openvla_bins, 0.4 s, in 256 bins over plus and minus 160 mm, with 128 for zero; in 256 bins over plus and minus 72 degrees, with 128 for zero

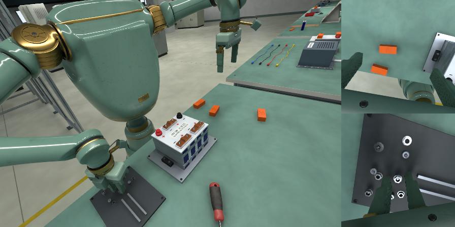R -178 254 515, 15 81 57, 97 0 -25, 22. L 230 -201 616, 15 81 57, -66 51 -55, 110. Base. Camera 504, -15 -81 -57

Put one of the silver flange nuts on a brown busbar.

129 129 128 128 128 128 1 128 128 128 128 128 128 255 128 128 128
